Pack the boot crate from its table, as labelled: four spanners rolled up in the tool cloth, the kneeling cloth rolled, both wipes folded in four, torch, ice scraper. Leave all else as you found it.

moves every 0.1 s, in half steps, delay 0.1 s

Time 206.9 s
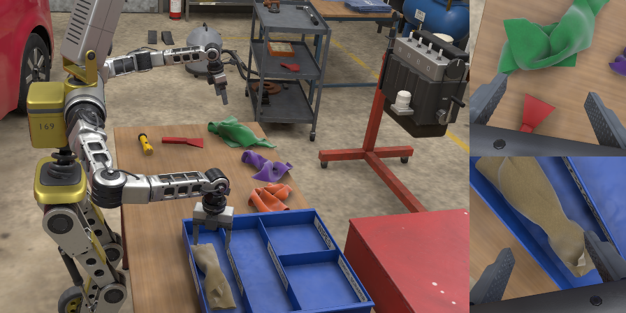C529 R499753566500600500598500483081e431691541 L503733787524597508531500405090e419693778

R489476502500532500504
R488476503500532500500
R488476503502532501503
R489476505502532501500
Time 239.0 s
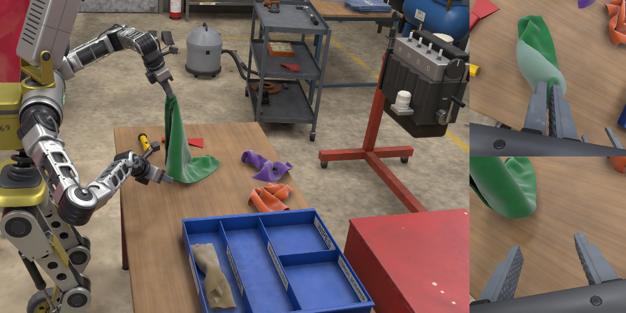C529 R456747648545561565582500442060e411708543 L456695698537591520547500411005e403661749

R487500488500492500503 L484502481501494498500e497474488
R483502485502492501500 L481500476501494498500e499478484
R483502485502492501495 L483502475501494498500
R485502487500492500500 L482504477501494498500
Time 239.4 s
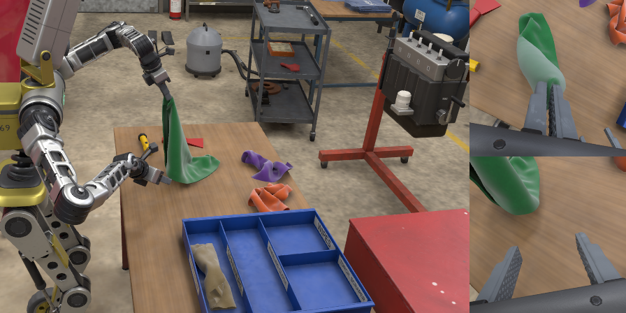C529 R453748646543561567584500446063e408705541 L454695695538590522549500413005e403657747

R485500487500492500500 L481502476501494498500e503482482
R486500485500492500500 L482500477501494498500e501478481
R486500485500490500500 L482500477501494498500e503482480
R485500487500490500500 L481500476501494498500e499478477
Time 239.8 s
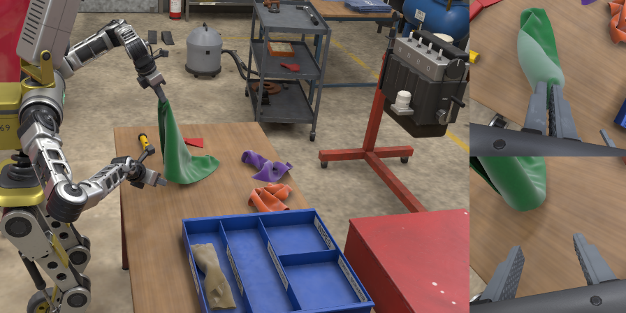C529 R450748643539561569587500451057e405702538 L450695690538589524553501415005e404654743

R485500487500492500497 L482500474501494498500e495470476
R483500485500492500500 L482500474501494498500e498476476
R483502485500492500500 L482502477501492498500e502486477
R485502487500492500500 L482500477501492498500
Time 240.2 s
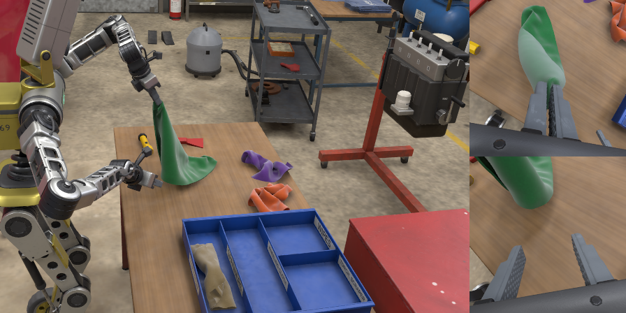C529 R447748640534561571590500457054e402698535 L446695684538589527557501418005e403649738

R487502488499492502500 L482500477501494498500
R486502485500490500500 L482500477501494498500
R486504485500490500497 L483500475501494498500e499482474
R486502485500492500507 L483500475501494498500e497480473
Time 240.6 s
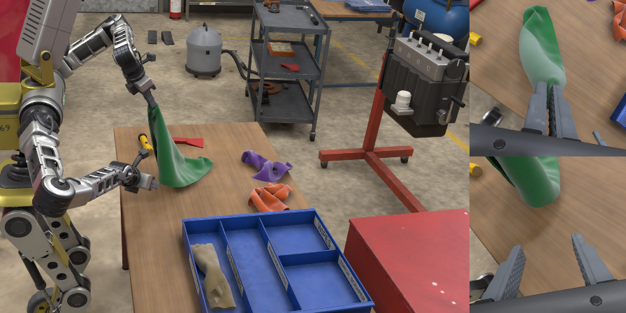C529 R444748637529561573593501463054e398695533 L442696680537588530561501421005e404647733

R485500487500492500500 L482500477501494498500e499486474
R483502485500492500500 L481502479501494498500e501490476
R485502487500492500500 L484502478501494498500e496484475
R490500493 L491500486e496486482
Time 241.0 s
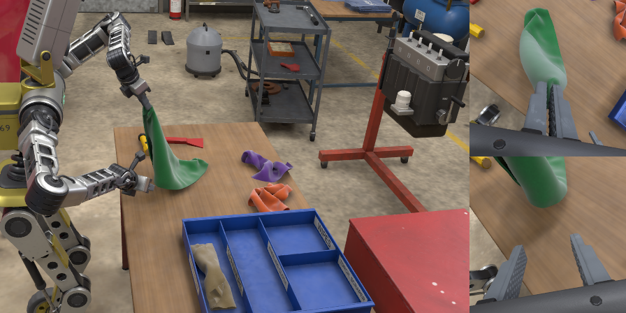C529 R440749634525561575595500468051e395692532 L438696675537587532564500423005e404644728

R497500498 L496498495e496492495
R500500500500500500503
hold
R500500500500500500496
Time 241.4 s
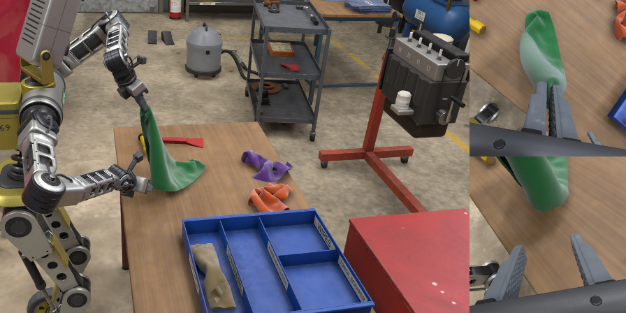C529 R439749633523561576596500470054e394691531 L437696673537587533566501425005e403642725

hold
hold
hold
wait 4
L503514500
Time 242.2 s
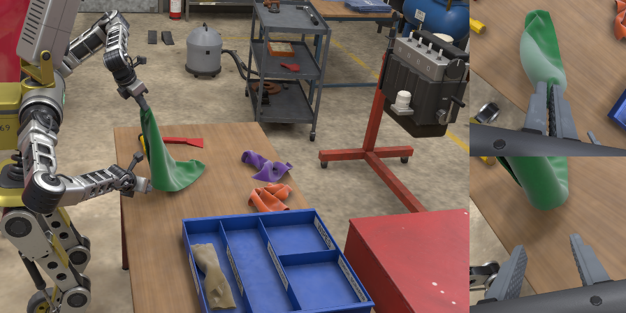C529 R439749633523561576595500470050e394691531 L437696673537587533565501424005e403642725

L504526501500502500500
L507532500
L509530502498502499500
L507532500
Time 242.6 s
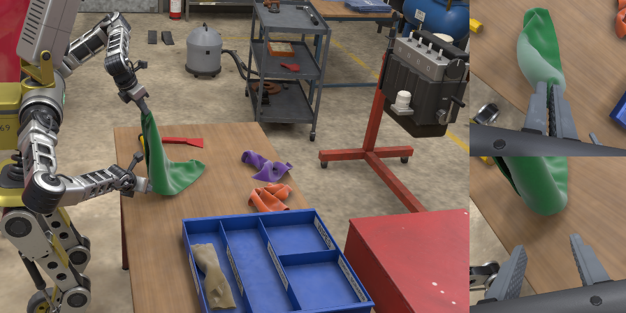C529 R439749633523561576595500470050e394691531 L438700673537587532565501424005e405644726

L507530500500502500500
L507530500
L508528499500502500500
L514524501498504499500
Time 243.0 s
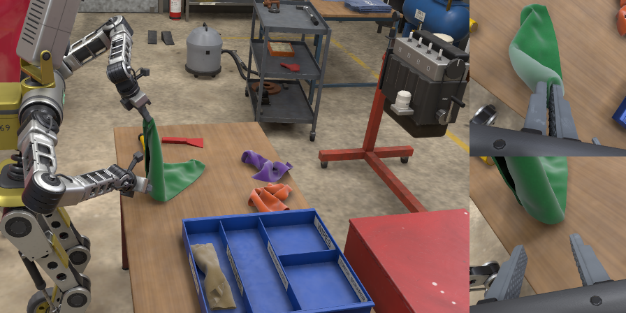C529 R439749633523561576595500470050e394691531 L440707673538587532564500423005e407647726

L522520501
L526518502500504500500
L529514501500506500500
L529512501
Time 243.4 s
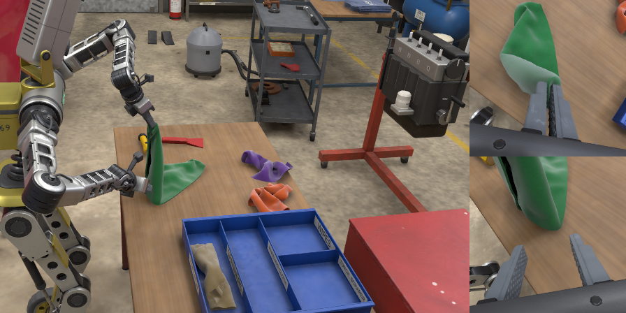C529 R439749633523561576595500470050e394691531 L444712673539587530562500421005e409650726

L529512501501504498500
L529512501501506498500
L529514501500506500500e504506498
L529514501
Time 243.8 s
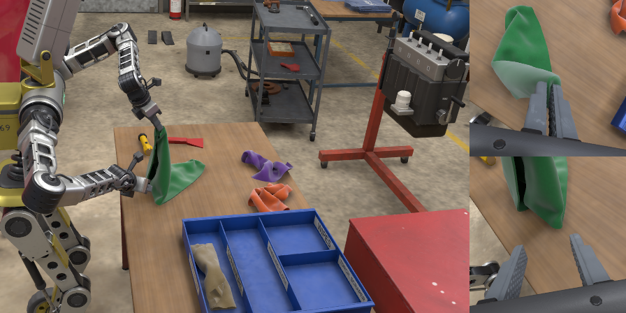C529 R439749633523561576595500470050e394691531 L450714673540587529559500419005e410653726

L528514499498504499500
L528514499
L529512501500504500500
L529512501500504500500
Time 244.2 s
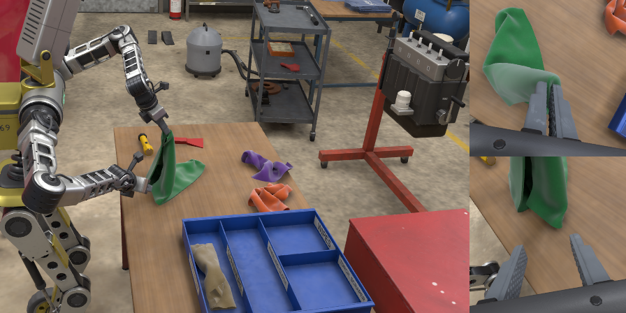C529 R439749633523561576595500470050e394691531 L456717673541587528557499418005e411655725

L532512501500504500500
L530512500500504500500
L530512500500504500500
L530512500501504498500
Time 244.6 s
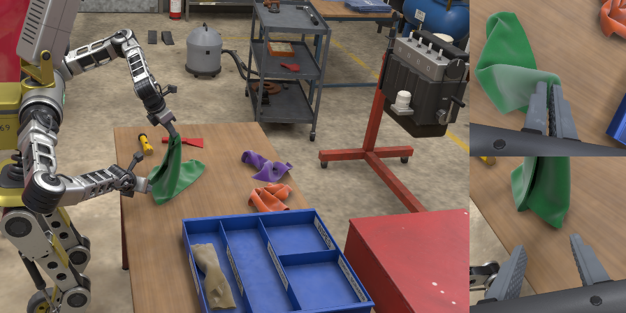C529 R439749633523561576595500470050e394691531 L462720673541587527554500416005e413658724

L530512500501504498500
L528512499500504500500
L528514499498504499500
L528516499500504497500
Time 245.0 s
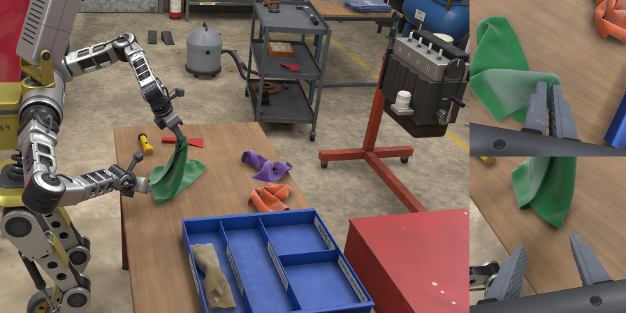C529 R439749633523561576595500470050e394691531 L469723673542587526552500415005e414661722

L528518499501504498500
L527518500501504498500
L527518500501504498500e504508488
L527516500501504498500
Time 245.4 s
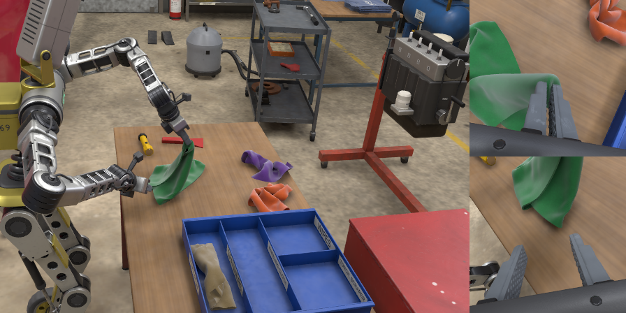C529 R439749633523561576595500470050e394691531 L475726673544586525549500413005e416664721

L527514500500504497500
L526518499500504497500
L527518500501504498500
L527516500501504498500
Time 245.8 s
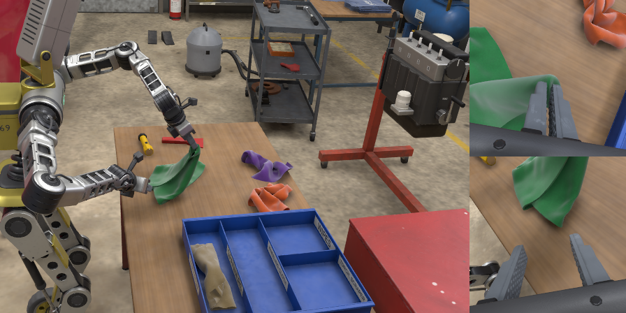C529 R439749633523561576596500470050e394691531 L481730673546586524547499412005e417667718

L526514499
L516510499501502498500
L506504499
hold
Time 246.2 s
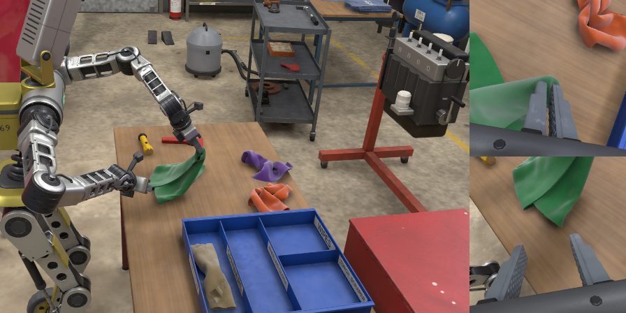C529 R439749633523561576595500470050e394691531 L486733672547585524545500411005e418670716

hold
hold
R499510512493496490503
R497518525484490478496
R495520531482490474500
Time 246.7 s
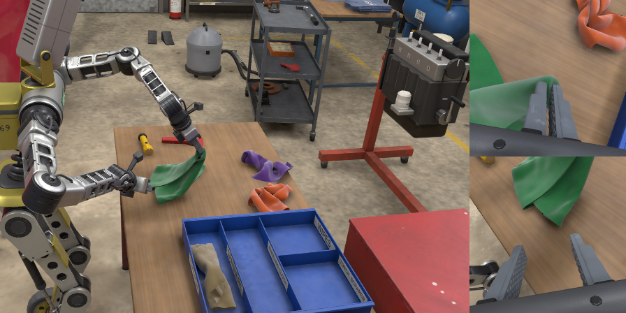C529 R439749633524562574596497471053e395692532 L486733672547585524545500411005e418670716

R496518529483490473500
R496518529481490471500
R496518529481490471497
R496518529483492473507
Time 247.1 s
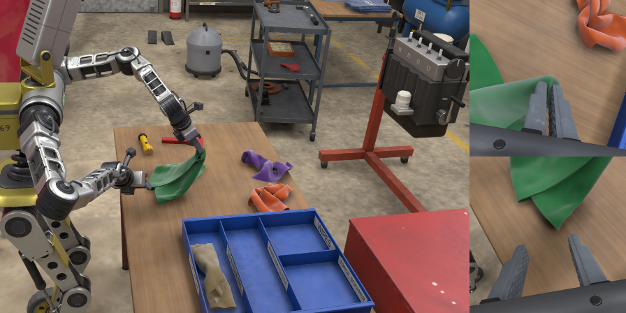C529 R438754640531567568595475481046e402699536 L486733672547585524545500411005e418670716

R494518528483492473500
R496518529481490471500
R497518528481490471497e531540535
R497518528483490473507
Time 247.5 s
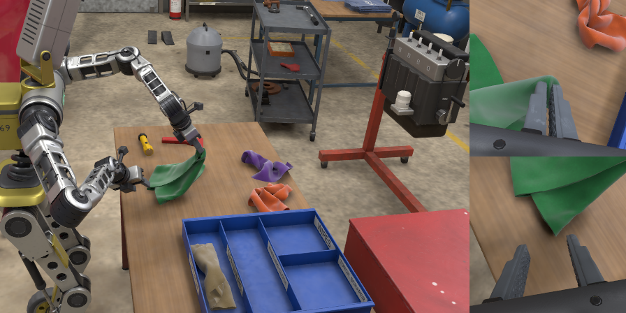C529 R437757646541568561589454492043e408709542 L486733672547585524545500411005e418670716

R497516528483490473500
R496518529480490473500
R498518530482492474497
R499520532482494477500
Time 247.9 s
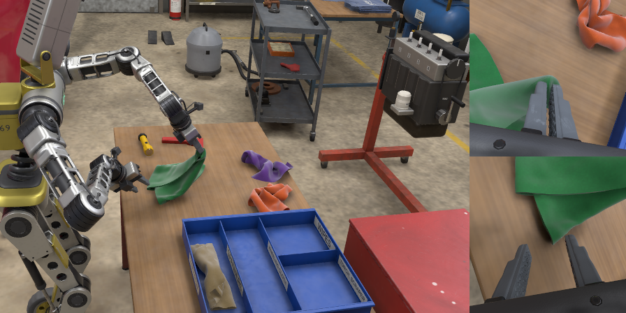C529 R437761652550567555578437506040e413718550 L486733672547585524545500411005e418670716

R502522531483498480497
R504528532484504488500
R505534534486510495500
R506538536487514498500
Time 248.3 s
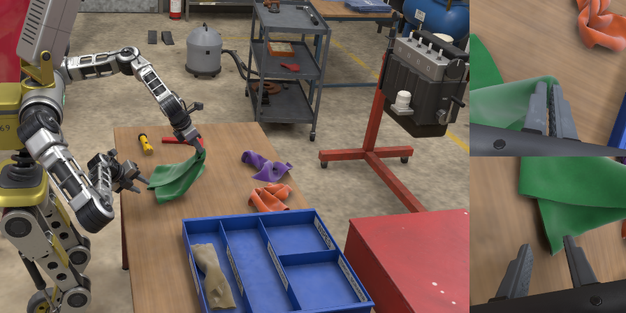C529 R437766659558566547568429516036e418728562 L486733672547585524545500411005e418670716

R507538538487514498496
R507536538487514498500
R508534536487514498500
R505520524
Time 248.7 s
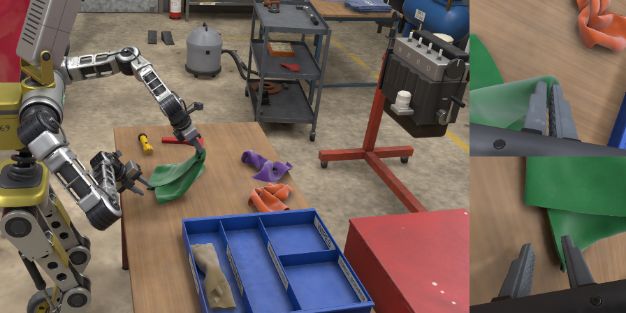C529 R439774667564569535569429516032e419736577 L486733673547585524545500411005e418670716

R501506508497504500500
hold
hold
hold
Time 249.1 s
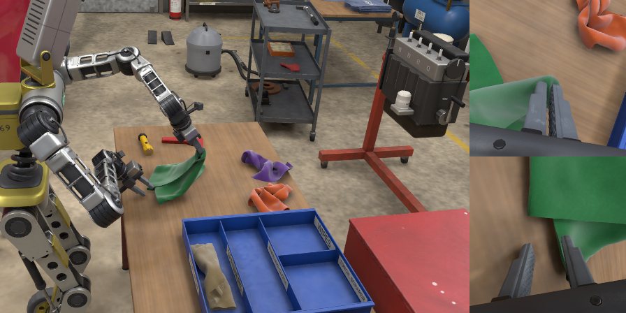C529 R440777670565570529569429515032e419739584 L486733672547585524545500411005e418670716

R502500501
R507502500
R512502501
R513504499
R512504501500498500500
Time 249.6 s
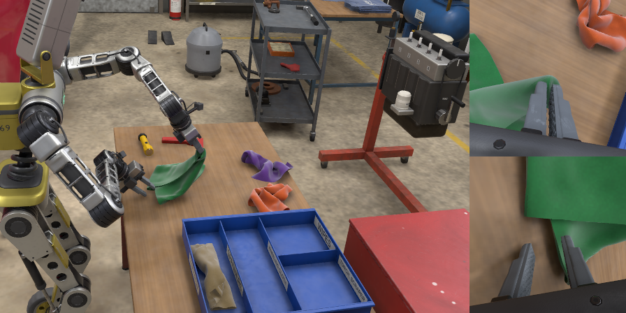C529 R441777670565570529569429515032e420739583 L486733672547585524545500411005e418670716

R512502501
R512502501
R510502503
R500500500
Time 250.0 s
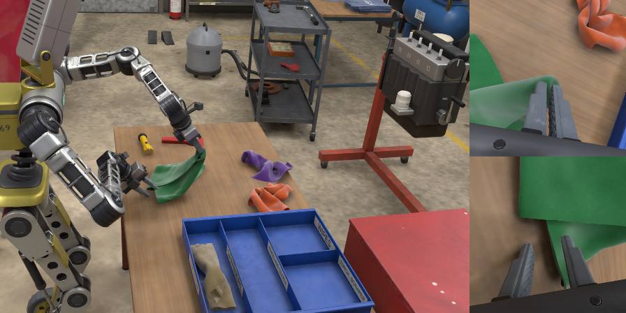C529 R443778670565570530569429516032e420738583 L486733672547585524545500411005e418670716

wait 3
R500502500
hold
hold
R503502502
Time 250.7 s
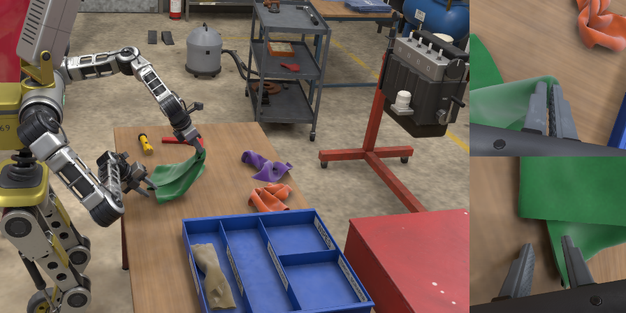C529 R443778670565570530569429516032e420738583 L486733673547585524545500411005e418670716

R508500503500502500500
R511500505
R514500505
R498500499
hold
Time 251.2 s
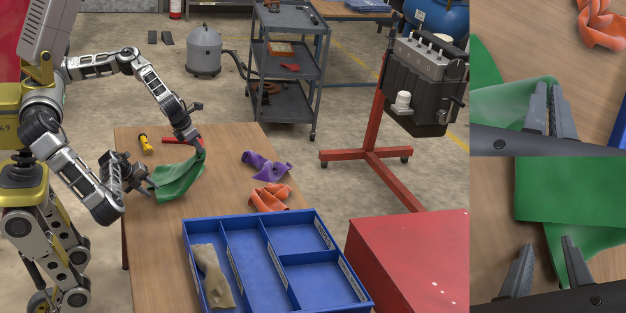C529 R445778671565570529569429516032e421738584 L486733673547585524545500411005e418670716

hold
hold
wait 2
R500500503
R502496504
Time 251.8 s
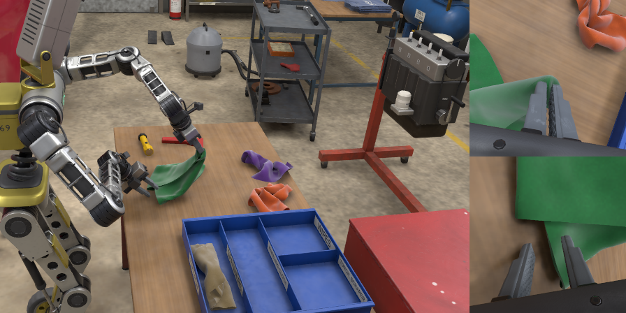C529 R444778670565570529569429515032e420738583 L486733672547585524545500411005e418670716

R506494505
R510496503
R510500503
R510500503
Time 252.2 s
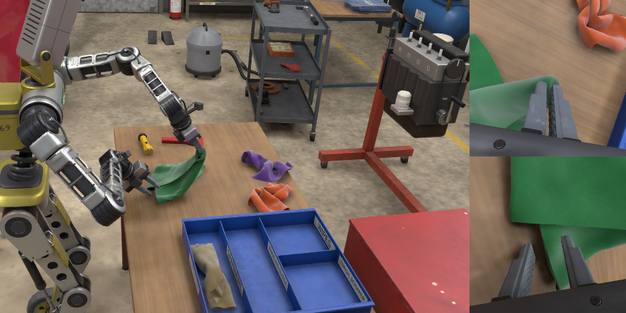C529 R446777671565570529569429515032e421738584 L486733673547585524545500411005e418670716

R510498503
R510500503
R510500503
R510500503
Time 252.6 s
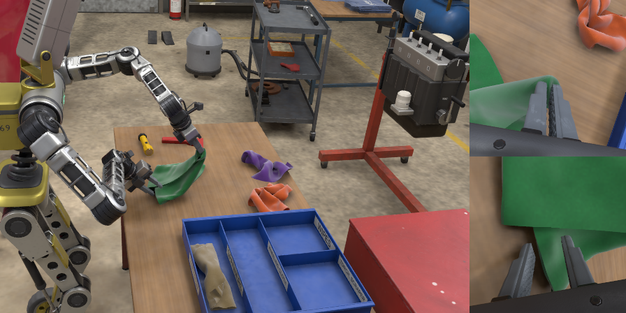C529 R448777672565570529569429515032e421737584 L486733672547585524545500411005e418670716

R510500503
R509500504
R510500503
R510500503
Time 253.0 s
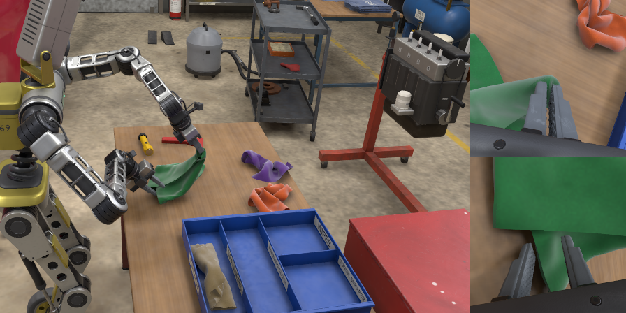C529 R450777672565570529569429515032e422737585 L486733672547585524545500411005e418670716

R509500502
R504500501
hold
hold
R500500500
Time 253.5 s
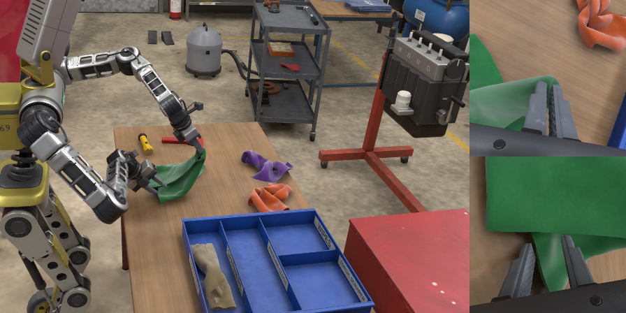C529 R451777673565570529569429515032e422736585 L486733672547585524545500411005e418670716

hold
R500500500499500502500 L499500502500502500500
R500500500498500509500 L497500508500512500500
R503502500497500515500 L498500513500520500500
R503504500496498519500 L495498516500524500500
R503502500496498519500 L494498518500524500500
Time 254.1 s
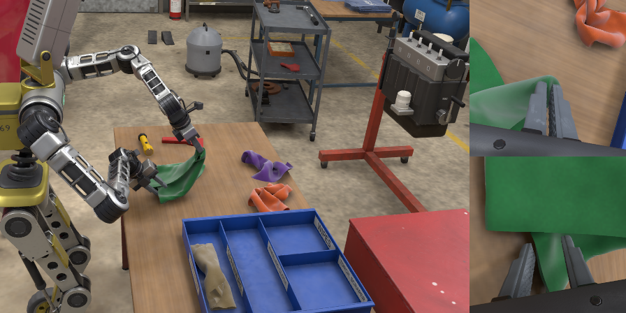C529 R452777673561574528573434516032e423736585 L485733674549585520538500408005e417670720

R501502498496500519500 L494500518500524500500
R501504498496500519500 L495500516500526500500
R501504498496498519500 L495500516500526500500
R501502498497500520500 L494498518500524500500
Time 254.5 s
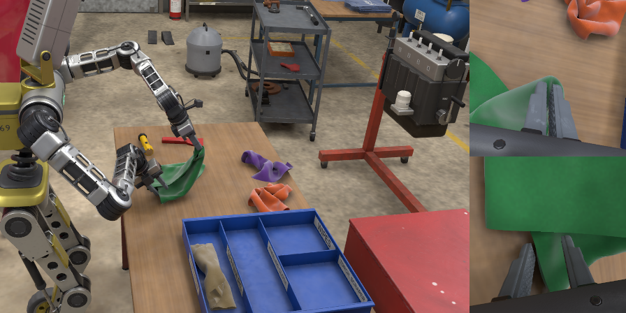C529 R452778672549583527582445519032e425734586 L484733678552585511521500402005e415669729

R501504498496500519500 L494498515500524500500
R503504500496500519500 L494498515500524500500e485494534
R503504500496500519500 L494500515500524500500
R500504500496500519500 L494500518500524500500
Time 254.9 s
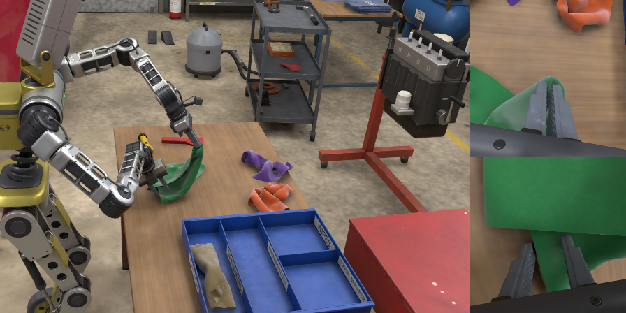C529 R452779672537590524589458520032e427732587 L483733681553585502503500400005e413669737

R498506499496500519500 L494500518500524500500
R500506500496500519500 L494500518500524500500
R500504500496500519500 L492500514499524502500
R500504500494500518500 L492500514499524502500
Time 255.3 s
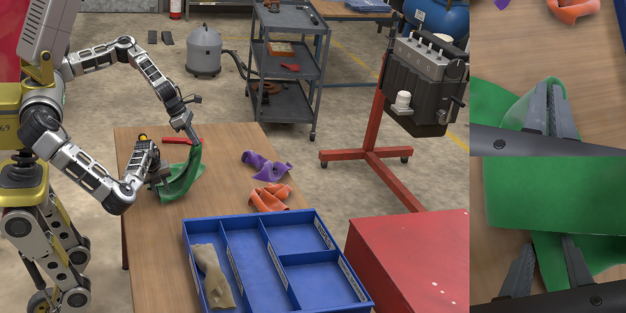C529 R452780672524595522594472521032e428731589 L482733685553585492485500401005e409669744

R500504500494500518500 L493498517500524500500
R501504498495500521500 L493500517500526500500
R501504498495500521500 L494500518500526500500
R500504500495500516500 L495500516500522500500
